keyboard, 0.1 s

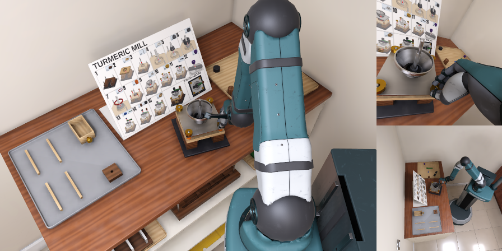R 105 927 741, -23 97 6, 23 0 97, 8, tips 16 34 123, 24 57 125, 5 56 124. Base. Camera 1029, -1 78 62, 100 1 0

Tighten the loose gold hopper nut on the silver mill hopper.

> x7 thumb -1 -8 4 index 2 4 2 middle 0 3 2
